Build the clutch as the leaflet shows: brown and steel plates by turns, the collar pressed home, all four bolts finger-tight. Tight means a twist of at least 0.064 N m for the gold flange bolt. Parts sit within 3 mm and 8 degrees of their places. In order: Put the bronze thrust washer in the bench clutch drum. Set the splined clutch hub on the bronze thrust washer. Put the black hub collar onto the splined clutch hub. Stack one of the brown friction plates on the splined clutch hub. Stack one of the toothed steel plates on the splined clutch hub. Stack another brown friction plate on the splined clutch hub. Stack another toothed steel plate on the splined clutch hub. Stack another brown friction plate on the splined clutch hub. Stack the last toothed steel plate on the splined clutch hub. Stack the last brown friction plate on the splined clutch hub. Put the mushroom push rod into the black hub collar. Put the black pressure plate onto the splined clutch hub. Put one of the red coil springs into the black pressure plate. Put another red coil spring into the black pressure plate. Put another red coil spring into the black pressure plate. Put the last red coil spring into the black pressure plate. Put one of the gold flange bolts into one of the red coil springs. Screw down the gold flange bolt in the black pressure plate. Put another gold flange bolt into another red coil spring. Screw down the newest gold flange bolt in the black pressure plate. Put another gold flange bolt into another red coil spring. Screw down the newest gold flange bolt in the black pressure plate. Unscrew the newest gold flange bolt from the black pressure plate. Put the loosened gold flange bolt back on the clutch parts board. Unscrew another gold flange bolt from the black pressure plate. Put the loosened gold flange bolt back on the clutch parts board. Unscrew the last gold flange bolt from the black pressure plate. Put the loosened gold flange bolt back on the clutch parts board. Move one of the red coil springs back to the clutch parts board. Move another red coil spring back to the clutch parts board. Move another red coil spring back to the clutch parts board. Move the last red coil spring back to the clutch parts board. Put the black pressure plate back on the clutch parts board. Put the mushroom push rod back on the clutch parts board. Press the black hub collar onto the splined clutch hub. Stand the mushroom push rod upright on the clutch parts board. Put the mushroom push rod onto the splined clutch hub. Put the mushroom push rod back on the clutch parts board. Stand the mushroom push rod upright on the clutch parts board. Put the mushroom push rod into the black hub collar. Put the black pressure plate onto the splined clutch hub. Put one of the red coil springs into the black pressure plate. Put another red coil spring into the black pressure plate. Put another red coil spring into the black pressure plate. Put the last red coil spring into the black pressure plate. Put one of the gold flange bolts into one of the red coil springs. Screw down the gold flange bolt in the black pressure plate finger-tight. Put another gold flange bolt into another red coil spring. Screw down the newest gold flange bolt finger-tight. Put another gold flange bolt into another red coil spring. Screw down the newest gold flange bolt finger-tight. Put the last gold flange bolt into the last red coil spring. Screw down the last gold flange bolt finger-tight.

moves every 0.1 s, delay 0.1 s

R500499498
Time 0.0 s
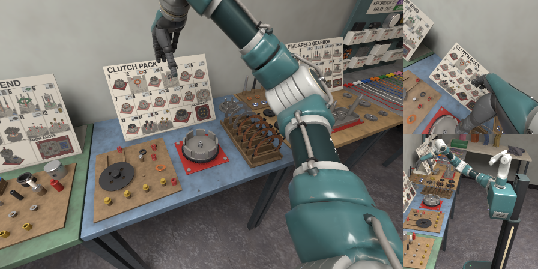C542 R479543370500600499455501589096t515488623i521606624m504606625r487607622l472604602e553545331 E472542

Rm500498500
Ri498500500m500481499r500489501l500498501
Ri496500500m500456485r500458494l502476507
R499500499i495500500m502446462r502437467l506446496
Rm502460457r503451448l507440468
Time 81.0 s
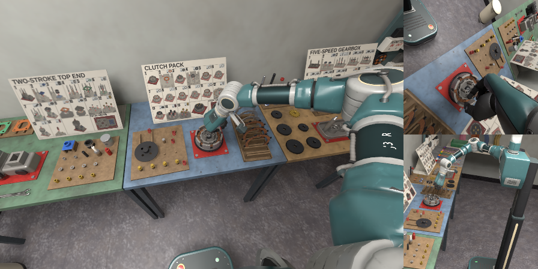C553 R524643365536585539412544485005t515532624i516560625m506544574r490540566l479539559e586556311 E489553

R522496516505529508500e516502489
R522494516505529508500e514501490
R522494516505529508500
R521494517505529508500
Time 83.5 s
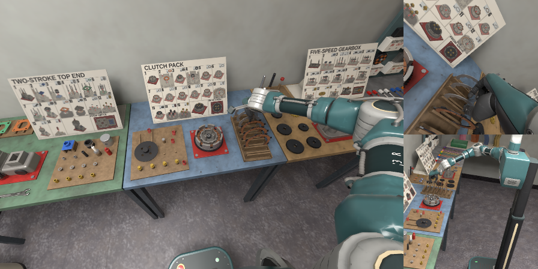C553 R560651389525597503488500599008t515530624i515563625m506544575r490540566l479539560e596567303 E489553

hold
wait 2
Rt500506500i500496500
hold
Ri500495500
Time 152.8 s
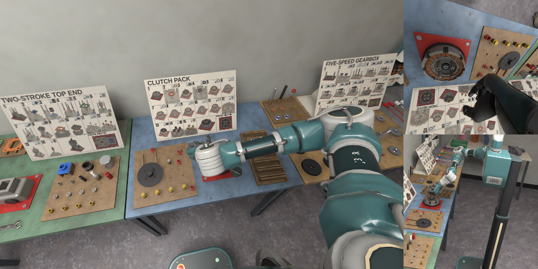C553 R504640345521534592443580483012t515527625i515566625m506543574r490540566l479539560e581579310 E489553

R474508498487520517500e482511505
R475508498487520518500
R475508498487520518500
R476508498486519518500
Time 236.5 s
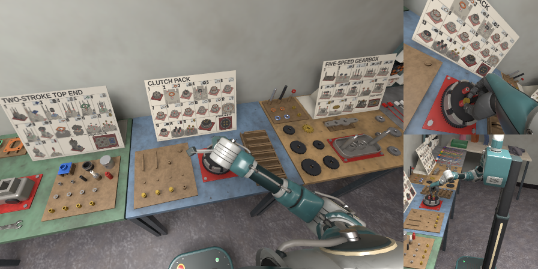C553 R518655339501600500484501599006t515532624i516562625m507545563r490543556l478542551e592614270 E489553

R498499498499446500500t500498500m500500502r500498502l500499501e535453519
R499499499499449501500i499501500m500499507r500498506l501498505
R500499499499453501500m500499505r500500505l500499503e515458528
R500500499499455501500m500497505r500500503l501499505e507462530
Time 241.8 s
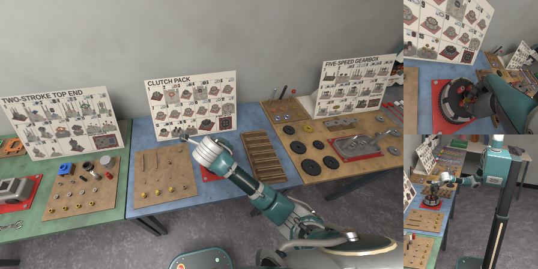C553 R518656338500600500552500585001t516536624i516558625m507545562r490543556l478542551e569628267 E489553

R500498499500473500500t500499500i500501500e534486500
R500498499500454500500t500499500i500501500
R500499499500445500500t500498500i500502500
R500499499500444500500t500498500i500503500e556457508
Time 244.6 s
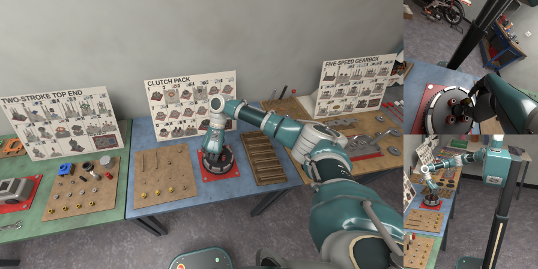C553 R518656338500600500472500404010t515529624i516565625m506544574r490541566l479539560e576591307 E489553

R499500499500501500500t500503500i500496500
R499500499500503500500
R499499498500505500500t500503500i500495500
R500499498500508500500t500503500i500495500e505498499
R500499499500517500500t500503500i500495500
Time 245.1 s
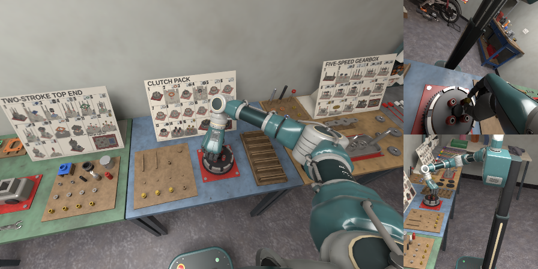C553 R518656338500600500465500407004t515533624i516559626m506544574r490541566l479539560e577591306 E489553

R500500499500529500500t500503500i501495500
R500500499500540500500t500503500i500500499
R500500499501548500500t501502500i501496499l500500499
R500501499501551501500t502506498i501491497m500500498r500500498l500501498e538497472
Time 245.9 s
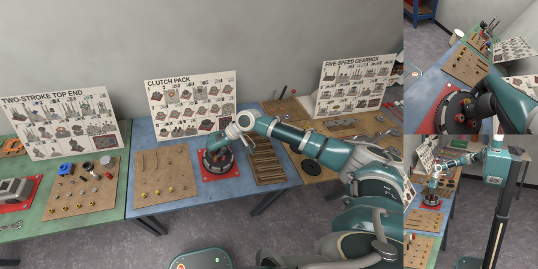C553 R518656338501600500400501509001t514535624i516557626m506544570r490540562l479539556e601590287 E489553

R499500498501544501500m500500497r500500497l500500498e511514473
R499500498501544500500m500500497r500500497l500500498e501532467
R499500498500547500500e490544465
R500500499500550500500m500500497r500501497l500501498
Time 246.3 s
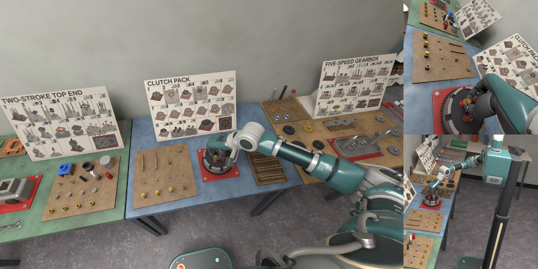C553 R517656338500600499427500568001t514535624i516557626m506544567r490540559l479539554e601601274 E489553

R500500499501552499500
R500500499501552499500t503511496m500500497l500501498
R500500499501553499500
R500499498501553499500m500501498r500501499l500501499
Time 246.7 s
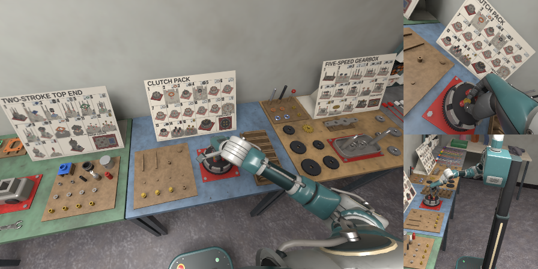C553 R518656339499600500495500600001t515535624i516557626m506544564r490541557l478541551e587618267 E489553

R499499498500553499500
R499499498500545499500
R498499497500525499500
hold
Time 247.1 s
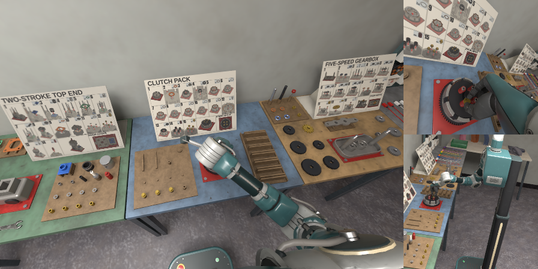C553 R518656338499600500552500585001t515535624i516557626m506545563r490542556l478541551e569629266 E489553

hold
R499499498
R499499498500499499500t501506498i501492497r500501500
R499499498500496499500t500501500i500499500r500501500
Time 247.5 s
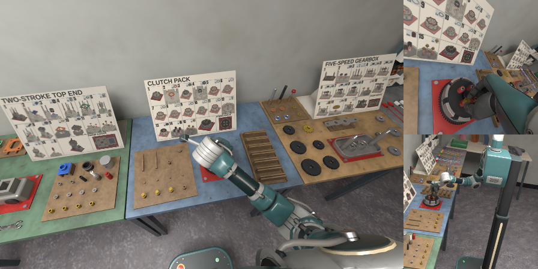C553 R518656338500600500553500585001t515535624i516557626m506545563r490542556l478541551e568629266 E489553

R499499498500486499500t500499500i500501500r500499500
R500499498499467499500t500499500i500501500r500499500
R500499499499451500500t500498500i500501500e557470502
R500498499499444500500t500497500i500502500
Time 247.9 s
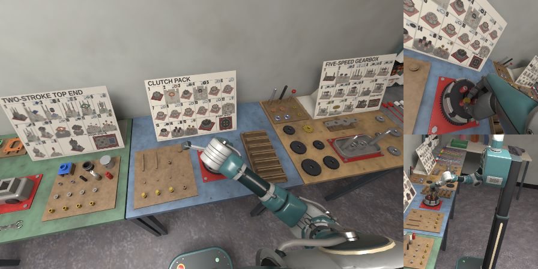C553 R518656338501600500511500599005t515533624i516560627m506545563r490542556l478541551e582622267 E489553

R499498499500444500500t500495500i500506499m500499503r500499502l500499501
R497499499500445501500t500497500i499505498r500499504l500499503
R498499499499446501500t500499500m500499507l501497504e534453522
R500499500499450501500i499500500m500500504r500500506l501499505e523456526
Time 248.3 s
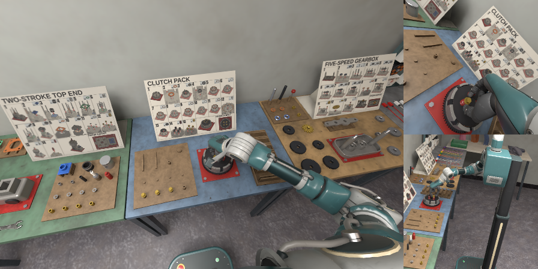C553 R517656338502600500442501582010t515529624i515565625m506544566r490541559l478540553e597609270 E489553

R500499500500454501500e513459529
R500499500500456501500m500500502r500500504l500500502e504466530
R501498501499456500500l500500502
R500498501499455501500i500499500m500500502r500500502
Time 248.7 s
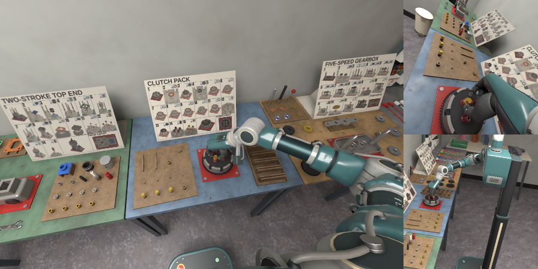C553 R518656338502600500402502519010t515530624i515565626m506544570r491540565l479539558e602591285 E489553

R498499499499450501500m500500502l500500502
R498499499499446500500m500500502
R498499499499444500500m500500502
R498499499499443500500m500500502
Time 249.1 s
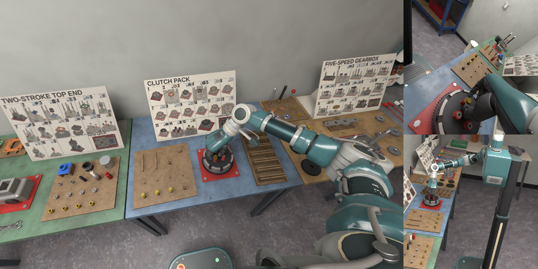C553 R518656338500600500416500445009t515530624i515564626m507544572r491541566l478539559e589593296 E489553

R499500499500443499500e458493533
R499500499500449499500
R500499500499469498500
R500499499499489498500
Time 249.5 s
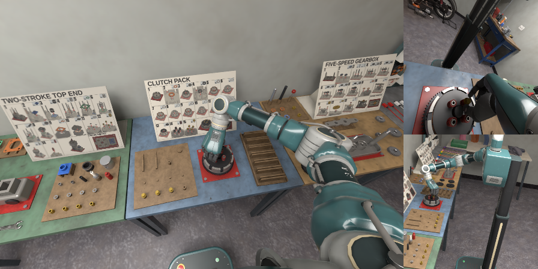C553 R518656338500600500470500405009t515530624i515564626m507544574r491541566l478539560e576592306 E489553

R500499499500498499500
hold
R499499499t500502501i501496500
R499499499500502500500t500504501i501494500
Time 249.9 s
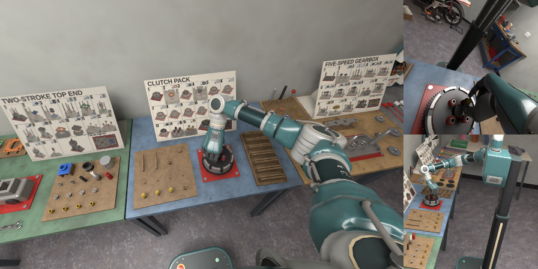C553 R518656338500600500471500404009t515530624i515564626m507544574r491541566l478539560e575592307 E489553

R499499499501503500500t500504500i501494500
R499500499501504500500t500506500i501494500
R499500499500508500500t500506500i500499500
R500500499500519500500t500501499i500497499
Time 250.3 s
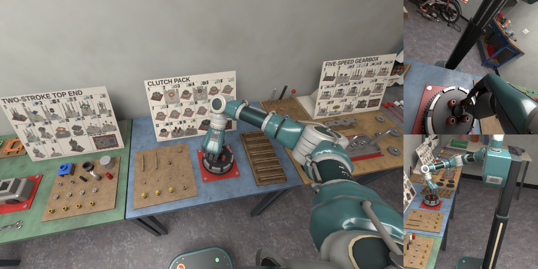C553 R518656338500600500464500407002t515534625i516559626m507544574r491541566l478539560e577592306 E489553

R500500499500531500500t500505498i500493498r500500499l500500499e522500488
R500500498501541500500t501509496i502488496m500500497r500500497l501500497
R500500499501548500500t502512496i502487495
R500500499501551501500m500500497r499500497l501501497
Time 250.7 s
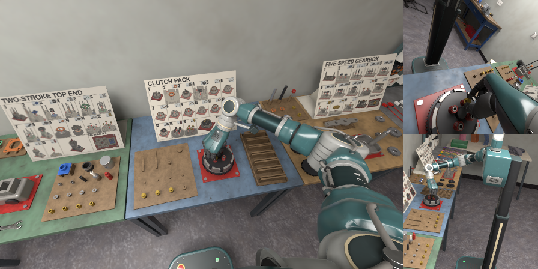C553 R518656338501600500426501433001t514535624i516557626m507544572r491541564l479539558e585592301 E489553

R500500499501552501500i502488496m500500497r499500497l501501498
R500500499501550501500m500500497r500500497l500500498e532492473
R500500499501548501500m500500497r500500497l500500498
R500500499501546501500e519499477
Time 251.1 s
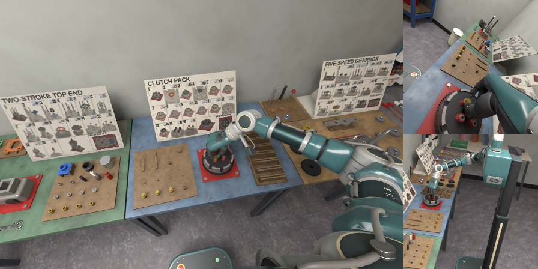C553 R518656338501600500401501511000t514535624i516557626m507544568r490540560l479540554e601590287 E489553

R500500498501544501500m500500497r500501497l500501498e510516472
R499500498501544500500e499535466
R499500498500547500500e489545464
R500500499501550500500t504511497m500501497r500501498l500501499
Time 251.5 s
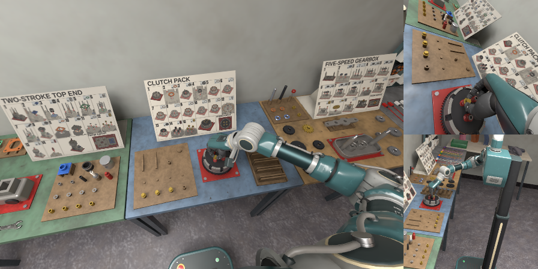C553 R517656338500600499428500570000t514535624i517557626m507544565r490541558l479541552e601602274 E489553

R500500499501552499500
R500500499501553499500
R500499499501553500500
R499499498500553499500
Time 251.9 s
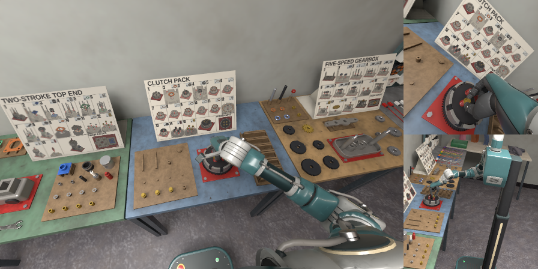C553 R518656338499600500497500600001t515535624i517557626m507545563r490542556l478541552e586620266 E489553

R499499498500553499500
R499499498500543499500
R499499498500522499500
R499499498
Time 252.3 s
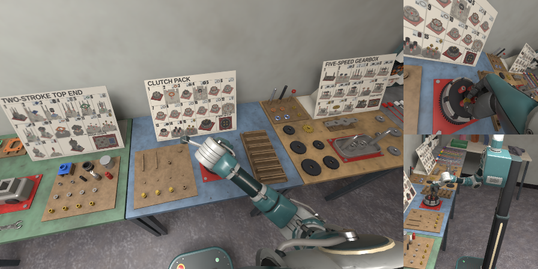C553 R518656338499600500552500586001t516535624i517557626m507545563r490542556l478541551e568629265 E489553

R499499498500501499500
hold
hold
R499499498500497499500t501506498i501493498
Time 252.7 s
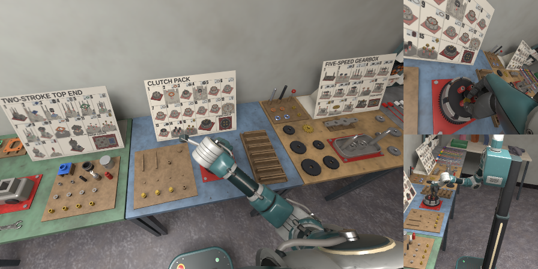C553 R518656338500600500552500585001t516535624i517558626m507545563r490542556l478541551e567629266 E489553

R500499498500491500500t500501500i500499500
R500499499500473500500t500499500i500501500e534486500
R500499499500454500500t500498500i500501500
R500499499500445500500t500498500i500501500
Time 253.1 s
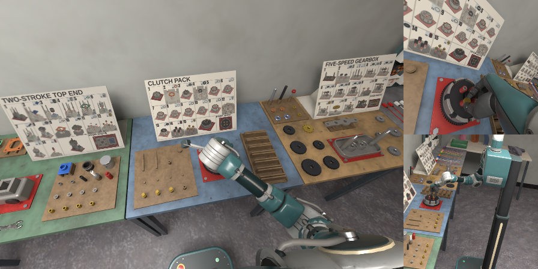C553 R518656338501600500517500599004t516534624i516560626m507545563r490542556l478541551e580624266 E489553

R499499499500444500500t500497500i500502500
R498499499499444500500t499495500i499505499m500500502r500499502l500499502
R498499499499445500500t499497500i499504498m500499507r500498506l500499504e538452522
R499499499500449501500i499503499m500499505l500499503e528453526
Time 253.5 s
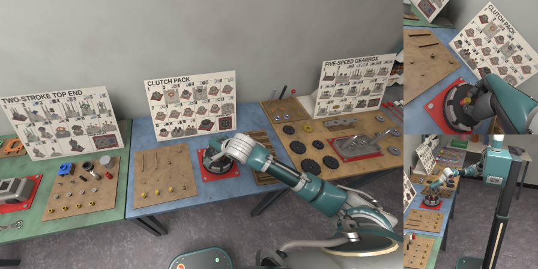C553 R517656338502600499439502579010t515529624i516564625m507544565r490541559l478540553e599606272 E489553

R500498499500453501500i499500500m500497505l501498503e517457529
R500498500499455501500m500499504r500500502l501498503e507462531
R501499501499457501500r500500502
R500499501500457501500i500499500m499500502r500500502
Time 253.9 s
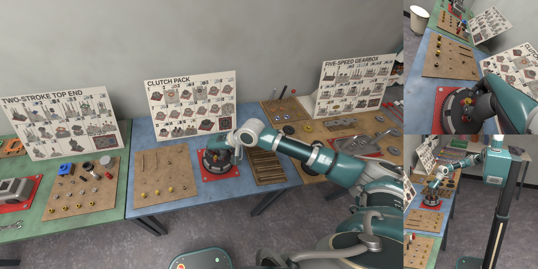C553 R518656338502600500405502531009t515529624i515565625m507542571r490540563l479538557e603594281 E489553

R499499499499452500500m499500502r500500502l500500501
R498499499499447500500r500500502l500500501
R498499499499444500500
R499499499499443500500m500501501l500501501
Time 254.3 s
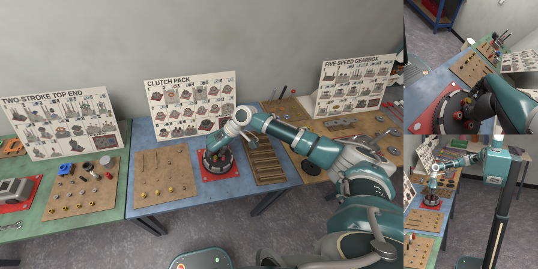C553 R518656338500600500413500451009t515529624i515564626m506542573r490540566l479538559e590594295 E489553

R499500499500443499500m500501501e459494534
R499500499500445499500m500501501
R500499499500462498500
R500499499500484498500
